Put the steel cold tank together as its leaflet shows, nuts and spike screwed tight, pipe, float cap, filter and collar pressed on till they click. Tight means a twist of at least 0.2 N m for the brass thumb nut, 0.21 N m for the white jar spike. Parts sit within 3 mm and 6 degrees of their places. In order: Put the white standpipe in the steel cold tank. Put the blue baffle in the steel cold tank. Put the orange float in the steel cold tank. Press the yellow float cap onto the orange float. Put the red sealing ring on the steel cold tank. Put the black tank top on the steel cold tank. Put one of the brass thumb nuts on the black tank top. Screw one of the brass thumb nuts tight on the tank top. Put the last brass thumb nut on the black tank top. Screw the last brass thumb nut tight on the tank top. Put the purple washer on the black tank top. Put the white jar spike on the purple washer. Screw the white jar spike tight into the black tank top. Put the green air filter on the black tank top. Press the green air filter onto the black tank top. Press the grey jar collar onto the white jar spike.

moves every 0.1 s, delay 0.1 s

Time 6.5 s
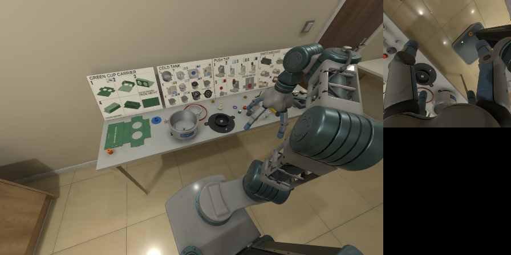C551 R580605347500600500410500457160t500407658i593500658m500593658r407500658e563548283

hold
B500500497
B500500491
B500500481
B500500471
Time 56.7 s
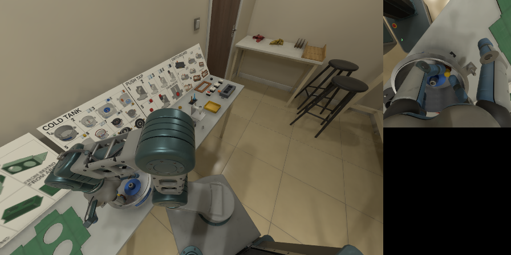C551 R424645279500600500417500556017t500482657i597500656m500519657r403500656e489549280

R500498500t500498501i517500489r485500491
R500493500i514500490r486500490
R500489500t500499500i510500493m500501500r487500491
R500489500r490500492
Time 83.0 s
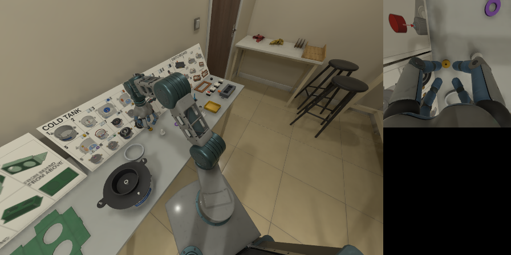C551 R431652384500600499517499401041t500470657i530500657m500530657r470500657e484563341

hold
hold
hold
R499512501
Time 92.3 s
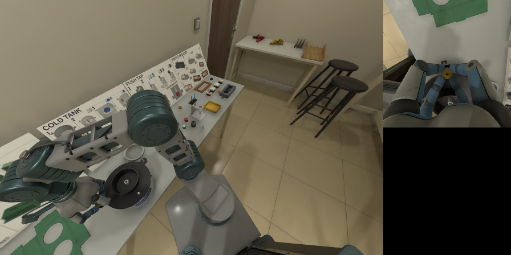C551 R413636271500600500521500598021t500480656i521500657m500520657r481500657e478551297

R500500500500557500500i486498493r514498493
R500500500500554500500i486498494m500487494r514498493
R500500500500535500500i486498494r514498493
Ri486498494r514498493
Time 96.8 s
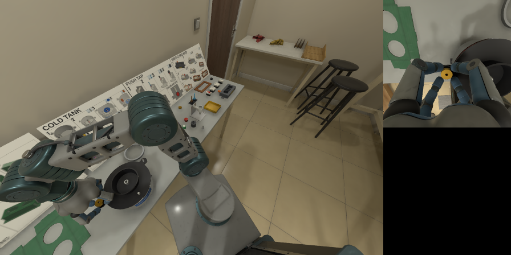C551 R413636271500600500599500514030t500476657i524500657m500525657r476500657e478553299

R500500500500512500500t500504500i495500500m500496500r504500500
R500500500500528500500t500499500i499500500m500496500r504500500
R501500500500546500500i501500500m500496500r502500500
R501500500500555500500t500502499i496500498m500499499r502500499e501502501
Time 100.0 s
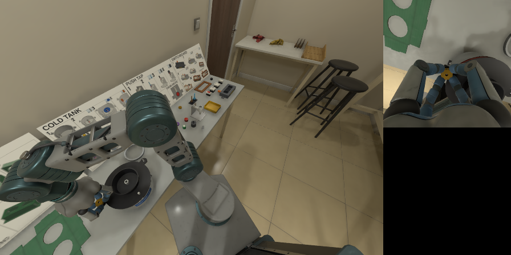C551 R413636271500600500585500553021t500479657i520500657m500519656r480500657e478551297

Rt500508496i486499493m500490495r514499493
Rt500510496i485498493m500488495r515498493
R501499500500498500500t500505498i492499496m500494497r508499496
R501498500500494500500t500501500i499500500m500500499r500500501
R501498500500481500500t500498500i502500500m500502500r498500500
R500499500500462500500t500497500i503500500m500504500r496500500
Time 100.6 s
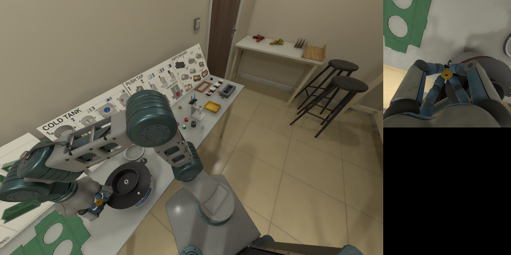C551 R413636271500600500585500553022t500479657i520500657m500520656r480500657e478551296

R500499500500448500500m500503500
R500500500500443500500
R500500500500442500500r499500500
R500500500500442500500i502500500m500501501r499500500
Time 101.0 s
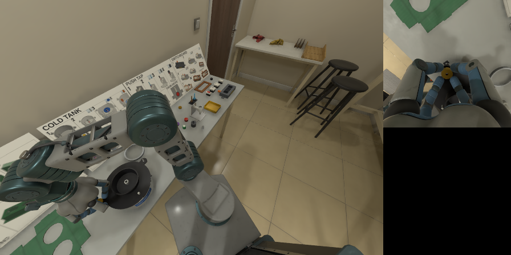C551 R413636271500600500533500595029t500475657i524500658m500523656r476500657e478551297

R500500501500442500500t500499500m500502501r499500500
R501500501500443500500i502500500
R500500500500443500500r499500500
R500500500500442500500
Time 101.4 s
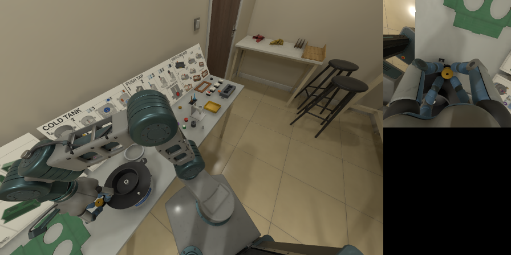C551 R414636271500600500452500588031t500475657i525500658m500525657r475500657e478551297

R500500500500442500500m500501500
R500500500500442500500
R500500499500443500500
R500500499500443500500
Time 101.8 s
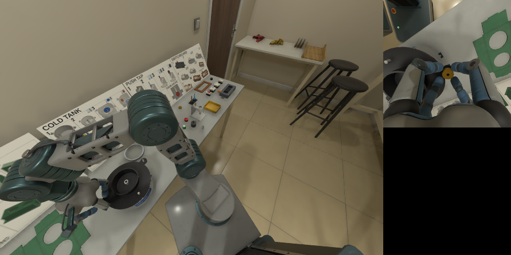C551 R413636271500600500403500523032t500474657i526500658m500526657r474500657e478551298

R500500500500443500500
R500500500501442500500
R500500499501442500500
R500500499500442500500
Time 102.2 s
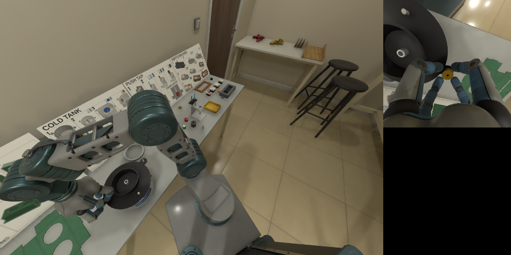C551 R413636271500600500417500444032t500474657i526500658m500526657r474500657e478552298

R500500500500443500500
R500500501500443500500
R501500500500442500500
R501500500500442500500
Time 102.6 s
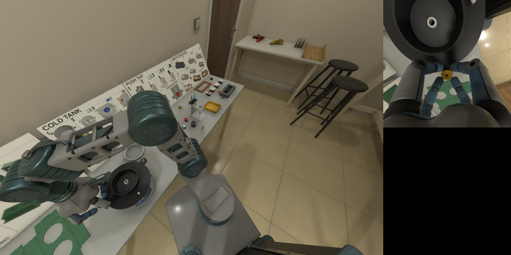C551 R413636271500600500486500401032t500474657i526500658m500526657r474500657e478552298

R501499500500443500500
R500499500500443501500
R500500500500442501500
R500500500500442500500
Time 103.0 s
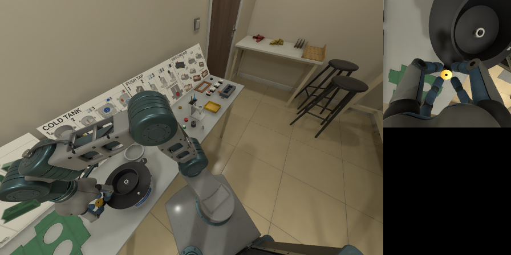C551 R414636271500600500564500423032t500474657i526500658m500526657r474500657e478552299

R500500500501443500500
R500500500500443500500
R501500500500455500500
R500500501500477500500
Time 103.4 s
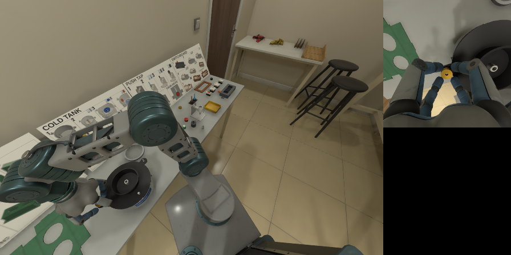C551 R414636271500600500600500495032t500474657i526500658m500526657r474500657e478553299

R500500500500493501500
hold
hold
R500500500500503500500t500504500i495500500m500496500r505500500
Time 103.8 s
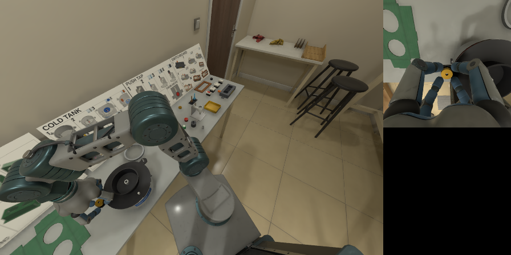C551 R413636271500600500599500517032t500474657i526500658m500526657r474500657e478553299

R500500500500505500500
R501500501500507500500t500504500i495500500m500496500r505500500
R501500501500511500500t500499500i495500500m500496500r505500500
R501500500500528500500t500499500i499500500m500496500r501500500
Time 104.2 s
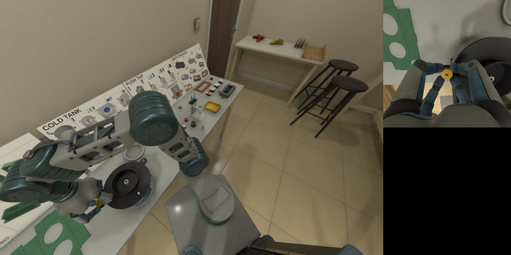C551 R414636271499600500599501510026t500477658i522500658m500522657r478500658e478553299

R500500500500546499500m500496501
R500500500500556500500m500495500r500500499
R499500501500558500500t500502499i496500498m500498499r505500498e500503501
R500500500500558500500t500506498i490500496m500492496r511500496e500503502
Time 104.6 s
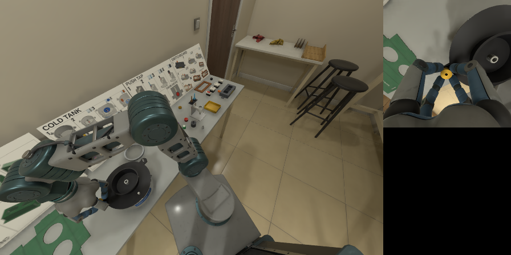C551 R414636271500600500594500465025t500476658i522500658m500520658r478500658e478552298

R499500501500557500500t500509496i485500493m500487493r516500493
R499500501500557500500t500510496i484500493m500485492r518500492
R500499501500558500500m500485492
R500499502499558500500i485500493
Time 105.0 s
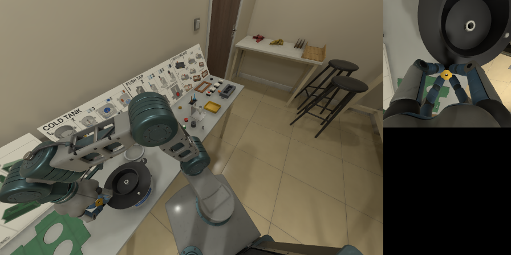C551 R413637271500600500538500407022t500478657i519500657m500519658r479500658e478553299

R500499502499558500500
R500499502500557500500
R501499502500557499500
R501499502500558499500
